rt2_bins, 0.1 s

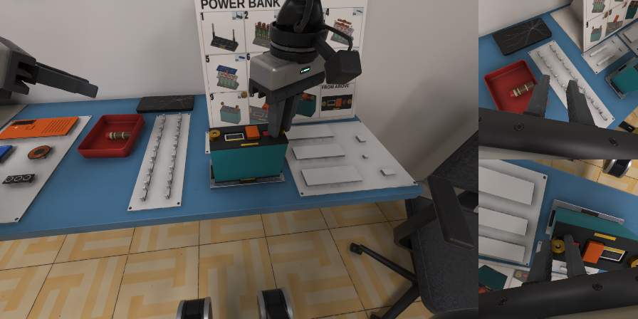R 379 -109 118, 0 0 -100, -49 87 0, 18. L 452 221 174, 52 -51 -68, -70 -71 0, 25. Base. Camera 118 -8 329, 67 -7 -74, -11 -99 0

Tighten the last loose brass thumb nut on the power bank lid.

0 128 128 128 128 128 128 255 128 128 128 128 128 128 198 128 128 128
